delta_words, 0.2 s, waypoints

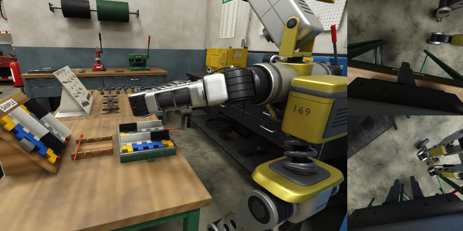R 465 259 940, 0 100 0, 2 0 -100, 28. L 49 372 866, 0 100 0, 31 0 -95, 0. Base. Camera 412, 1 34 94, 100 -2 0

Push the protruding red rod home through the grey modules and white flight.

R right 0 L left 6 up 1 near 1 B500500500
